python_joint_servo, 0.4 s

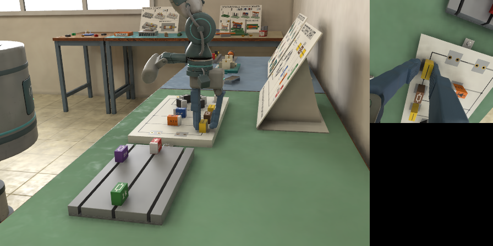R joints 22 60 91 0 30 -79, 580 -216 37, -1 1 -100, -84 54 1, 26. Torso joints 280. Base. Camera 221 -1076 356, 33 89 -32, 94 -35 -2
arm.servo_j([0.375, 1.044, 1.583, 0.006, 0.522, -1.384])
arm.gripper.move(0.026)
torso.move(0.280)
base.move(0.000, 0.000, 0.000)

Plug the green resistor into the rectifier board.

arm.servo_j([0.374, 1.015, 1.607, 0.006, 0.526, -1.383])
